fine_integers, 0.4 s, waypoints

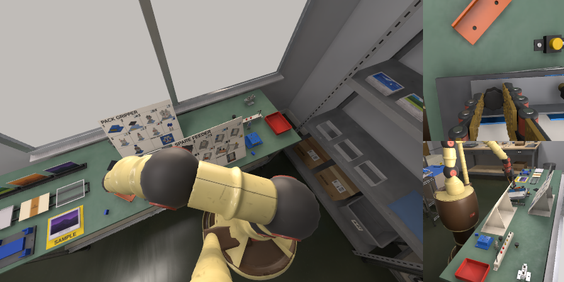R 272 545 111, 20 6 -98, 95 25 21, 26. Base. Camera 36 189 947, 47 -7 -88, -13 -99 0
27204,54464,11061,18407,23822,2574,2576,0,0,0

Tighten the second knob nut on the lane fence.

27308,54402,10741,18497,23745,2543,4079,6,-7,0
